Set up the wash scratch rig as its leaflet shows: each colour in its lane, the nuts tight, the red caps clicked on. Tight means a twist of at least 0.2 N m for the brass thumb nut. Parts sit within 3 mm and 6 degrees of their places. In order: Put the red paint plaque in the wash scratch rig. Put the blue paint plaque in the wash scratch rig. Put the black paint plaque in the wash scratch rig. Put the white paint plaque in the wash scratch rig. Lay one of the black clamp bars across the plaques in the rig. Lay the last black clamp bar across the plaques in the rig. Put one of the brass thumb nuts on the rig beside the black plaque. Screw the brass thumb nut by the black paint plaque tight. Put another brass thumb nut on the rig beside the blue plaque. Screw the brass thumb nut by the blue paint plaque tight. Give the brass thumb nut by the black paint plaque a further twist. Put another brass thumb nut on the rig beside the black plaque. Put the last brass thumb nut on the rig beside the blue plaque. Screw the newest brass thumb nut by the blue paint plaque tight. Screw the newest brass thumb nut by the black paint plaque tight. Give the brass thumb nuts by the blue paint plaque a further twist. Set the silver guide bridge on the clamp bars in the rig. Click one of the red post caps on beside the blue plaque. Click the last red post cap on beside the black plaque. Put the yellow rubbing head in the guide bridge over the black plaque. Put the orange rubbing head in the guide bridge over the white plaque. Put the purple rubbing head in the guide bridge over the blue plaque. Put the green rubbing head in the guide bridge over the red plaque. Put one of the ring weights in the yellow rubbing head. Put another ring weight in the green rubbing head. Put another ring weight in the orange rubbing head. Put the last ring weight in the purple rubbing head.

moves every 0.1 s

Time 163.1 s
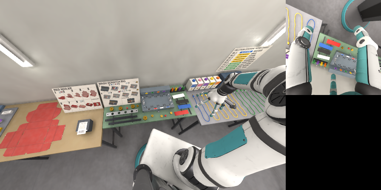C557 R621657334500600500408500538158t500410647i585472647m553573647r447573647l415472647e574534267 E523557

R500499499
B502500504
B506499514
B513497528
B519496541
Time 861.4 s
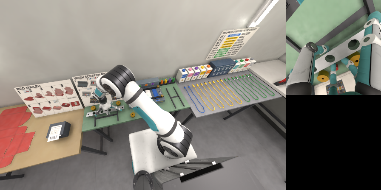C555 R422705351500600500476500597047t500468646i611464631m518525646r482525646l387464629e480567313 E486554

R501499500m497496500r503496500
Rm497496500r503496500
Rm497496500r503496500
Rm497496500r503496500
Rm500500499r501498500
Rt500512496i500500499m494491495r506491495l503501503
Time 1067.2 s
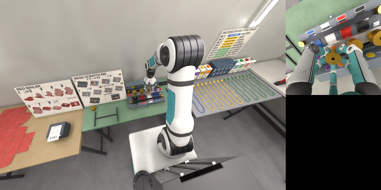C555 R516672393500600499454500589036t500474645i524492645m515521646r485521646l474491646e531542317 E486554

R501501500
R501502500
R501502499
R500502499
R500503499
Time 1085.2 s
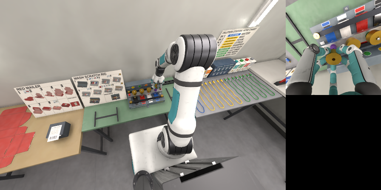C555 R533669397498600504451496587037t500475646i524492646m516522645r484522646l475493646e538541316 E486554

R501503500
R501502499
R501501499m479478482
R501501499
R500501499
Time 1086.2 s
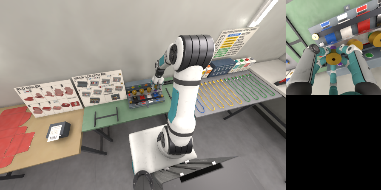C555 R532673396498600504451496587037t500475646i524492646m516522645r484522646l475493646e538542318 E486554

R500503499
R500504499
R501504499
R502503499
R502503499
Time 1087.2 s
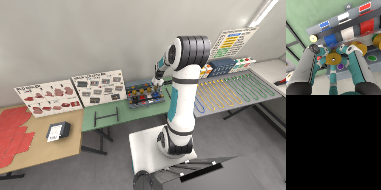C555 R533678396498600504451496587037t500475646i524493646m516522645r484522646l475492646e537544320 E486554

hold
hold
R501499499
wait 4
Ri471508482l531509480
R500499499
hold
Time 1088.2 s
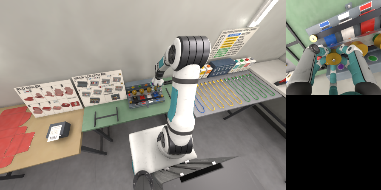C555 R532678396498600504451496587037t500475646i524492646m516522645r484522646l475492646e537544321 E486554

R500499499
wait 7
R501500499t500513494i482506491m486486491r514484490l520506490
Rt500502499i497501499m497497499r503497499l504501499
Rt500499500i501500500m500501500r500501500l499500500
R500500499
Rt500499499m500500499r500500499l500500499
Rt500499500i501500500m500500499l500500499
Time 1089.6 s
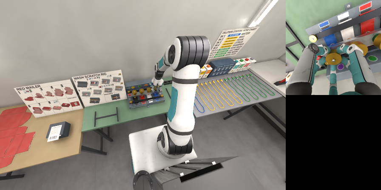C555 R532678397498600504451495587042t500472646i526492646m517524646r482524646l473492646e537544321 E486554

Rt500496500i503499500m502503500r498503500l497499500
Rt500494500i506498500m503505500r497504500l495498500
Rt500495500m503505501r497505500l495497500
Rm502502500r499502500l497498500
Rt500499501m500500501
Rr501499501
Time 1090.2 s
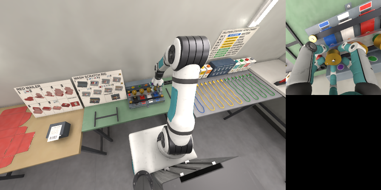C555 R532678396498600504451496587052t500466647i532490646m520528647r480528646l468489646e537544321 E486554

hold
hold
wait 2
R501492499
R501484498
R501477498
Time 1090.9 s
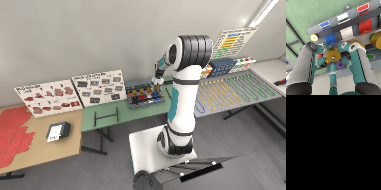C555 R532674396498600504451495587052t500466647i532490646m520527647r480527647l468489646e537543319 E486554

R501475499
R501483500
R501494500
hold
hold
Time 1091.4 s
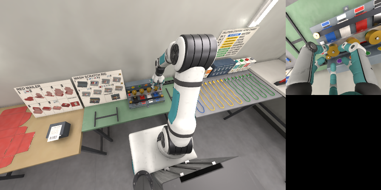C555 R532668396498600504451496587052t500466647i532490646m520527647r480527647l468489646e538541315 E486554

R499485495t500498500i502499501m501501500r499501500l499500501
R496471491t500495500i505498501m503504500r497504500l495499501
R491469484t500492500i508497500m505507500r495507500l492498500
R488476477t500490500i510496500m507509500r494509500l490497500
R486482473t500489500i511496500m507509500r493510500l489496500
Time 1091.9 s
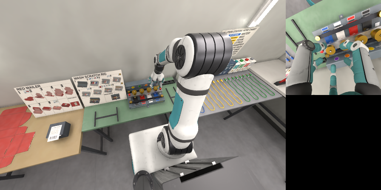C555 R528656389498600505451495587070t500457647i540487647m525535647r475534647l460487647e537536304 E486554

R486485471t500489500i511496500m507510500r493510500l489496500
R485486471t500488500i512496500m507510500r493510500l488496500
R485485471t500488500i512496500m507510500r493510500l488496500
R485484471t500488500i512496500m507510500r493510500l488496500
R485485471t500489500i512496500m507510500r493510500l488496500
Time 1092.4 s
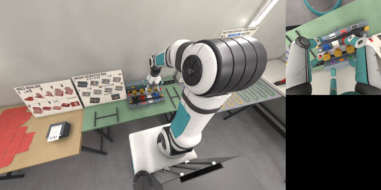C555 R520648373499600505451495587105t500439647i557481647m535549647r465549647l443482647e537531288 E486554

R487488475t500489500i511496500m507510500r493510500l489496500
R490491480t500489500i511496500m507510500r493510500l489496500
R494493485t500489499i511497499m507509499r493510499l489496499
R496495490t500488499i511497499m507509499r493509499l489496499
R498497495t500488500i512497500m507509500r493509500l488496500
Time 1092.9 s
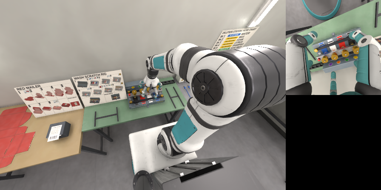C555 R515644365499600505451495587140t500422646i574476647m545563647r454563647l426476647e539530278 E486554

Rt500489500i512496500m507510500r493510500l488496500
Rt500490500i510497500m506509500r494508500l490497500
Rt500494500m504505500
Ri502499500
hold
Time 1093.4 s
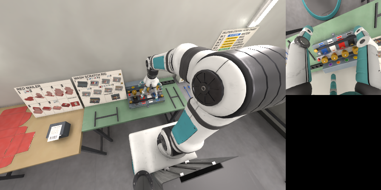C555 R515644365498600504451495587158t500409647i586472646m553573647r447573647l414472646e539530277 E486554

hold
hold
hold
hold
hold
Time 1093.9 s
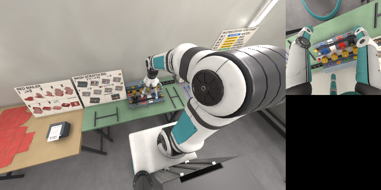C555 R515644365498600504451495587158t500409647i586472647m553573647r447573647l414472647e539530277 E486554

hold
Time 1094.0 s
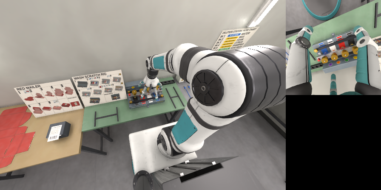C555 R515644365498600504451495587158t500409647i586472647m553573647r447573647l414472647e539530277 E486554

hold
hold
hold
hold
hold
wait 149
done
